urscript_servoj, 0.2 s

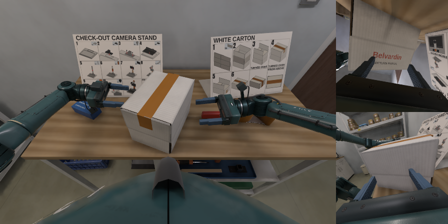R joints 62 56 -89 89 -10 53 70, 455 -120 976, 0 99 -14, 100 0 -1, 90. L joints 47 41 -49 61 143 -79 85, 534 181 983, 1 -99 -12, 100 1 0, 90. Torso joints 432. Base. Head 0 48. Camera 108 0 1358, 67 0 -74, 0 -100 0
servoj([1.0908, 0.9736, -1.5462, 1.5551, -0.1750, 0.9328, 1.2182]) # right
rq_move(47) # right
servoj([0.8287, 0.7230, -0.8552, 1.0666, 2.4967, -1.3759, 1.4787]) # left
rq_move(46) # left
set_torso([0.432])
set_base([0.000, 0.000, 0.0000])
set_head([0.0017, 0.8386])

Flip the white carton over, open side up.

servoj([1.0834, 0.9649, -1.5471, 1.5707, -0.1776, 0.9080, 1.2151]) # right
servoj([0.8202, 0.7098, -0.8609, 1.0900, 2.4802, -1.3420, 1.4855]) # left
